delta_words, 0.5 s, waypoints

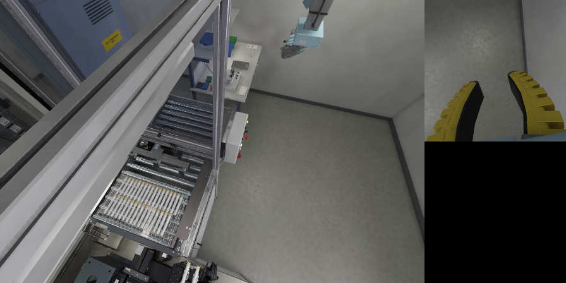R 1015 1307 2265, 0 100 0, 23 0 97, 39. Base. Camera 1379, 0 84 54, 100 0 0

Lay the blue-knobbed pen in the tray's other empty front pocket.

R near 1 close 1 B540501500
